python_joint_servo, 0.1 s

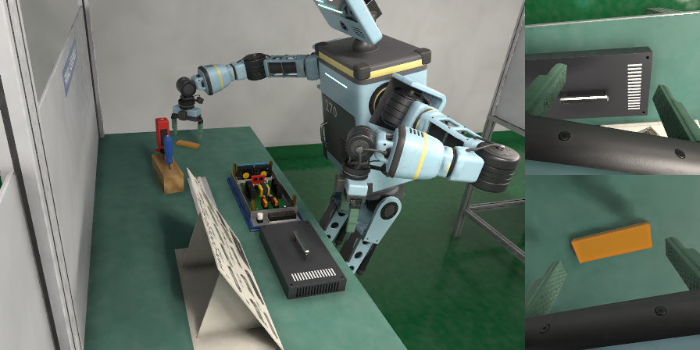R joints 88 50 -90 58 89 -76 -44, 548 -472 54, 0 1 -100, -79 61 1, 110. L joints 122 102 -107 133 88 -94 13, 263 451 185, 1 0 -100, 31 95 1, 96. Torso joints 500. Base. Camera 792 1314 806, -28 -84 -46, -96 29 6
right.servo_j([1.538, 0.876, -1.572, 1.020, 1.545, -1.331, -0.770])
right.gripper.move(0.110)
left.servo_j([2.127, 1.784, -1.872, 2.319, 1.535, -1.640, 0.234])
left.gripper.move(0.096)
torso.move(0.500)
base.move(0.000, 0.000, 0.000)

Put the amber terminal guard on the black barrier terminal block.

right.servo_j([1.529, 0.873, -1.572, 1.013, 1.544, -1.321, -0.778])
left.servo_j([2.127, 1.782, -1.872, 2.319, 1.535, -1.640, 0.234])
